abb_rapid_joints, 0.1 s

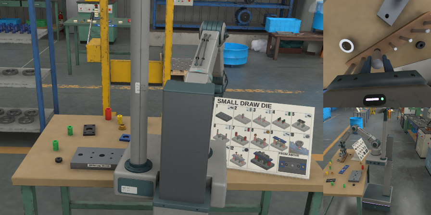R joints 8 54 -1 88 1 39 9, 630 -87 85, 0 0 -100, -31 -95 0, 31. Torso joints 615. Base. Camera -1068 -55 809, 92 13 -37, 15 -99 3
MoveAbsJ [8.0,53.9,-0.9,87.6,0.9,38.6,8.6], vmax, fine, tool0;
g_MoveTo 31.4;
Set_torso [615.2];
Set_base [0.0,0.0,0.0];

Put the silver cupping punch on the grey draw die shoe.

MoveAbsJ [8.0,53.1,-0.9,87.8,0.9,39.2,8.5], vmax, fine, tool0;
g_MoveTo 0.0;
Set_base [0.2,0.0,0.0];
